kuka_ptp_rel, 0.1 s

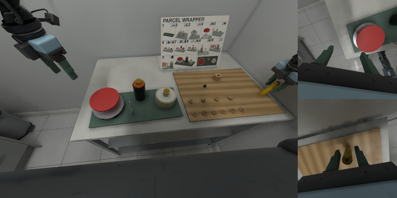R joints 114 72 -85 64 -103 87 -98, 501 -675 76, 0 -20 -98, -100 -1 0, 40. L joints 133 50 -85 100 -79 104 -157, 509 274 223, 0 0 -100, -47 -88 0, 76. Torso joints 366. Base. Head -5 54. Camera 201 -6 457, 58 -5 -81, -8 -100 0

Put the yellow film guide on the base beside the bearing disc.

R: PTP_REL {A1 -0.21, A2 -0.04, A3 -0.05, A4 -0.06, A5 0.05, A6 -0.25, A7 0.04}
